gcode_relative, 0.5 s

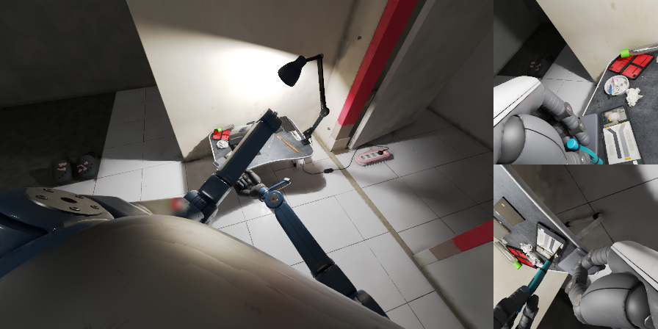R 653 373 364, 32 87 38, 13 35 -93, 0, tips 46 111 135, 41 156 173, 7 57 91, -14 54 83, -31 53 78. L 739 394 385, 2 3 -100, 10 -99 -2, 5, tips 21 -54 176, 34 -80 178, 9 -81 177, -14 -61 79, -32 -60 72. Camera 124 38 1115, 57 31 -76, 47 -88 0

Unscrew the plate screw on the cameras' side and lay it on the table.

T1 G91 G1 X0.0 Y0.1 Z0.0
T2 G91 G1 X1.0 Y1.9 Z-0.5 A-0.2 B0.1 C18.9 S0.0
